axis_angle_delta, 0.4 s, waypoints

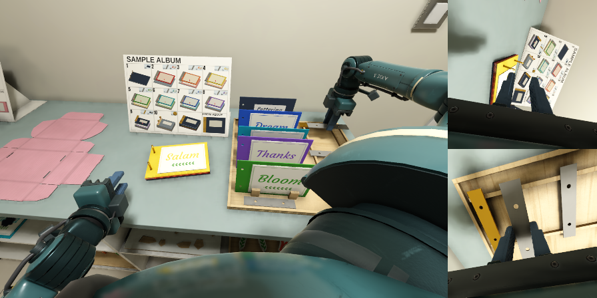R 313 -692 80, -1 0 -100, -76 65 0, 27. L 470 6 110, 83 -45 -34, 30 -17 94, 26. Base. Head -36 44. Camera 96 -48 486, 58 -42 -70, -59 -81 0

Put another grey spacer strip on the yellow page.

right position: 4.9 7.5 10.3; rotation: 0.01 -0.03 1.00 16.3; gripper: 1.7
left position: 0.0 0.0 0.0
base: 0.0 0.0 0.0
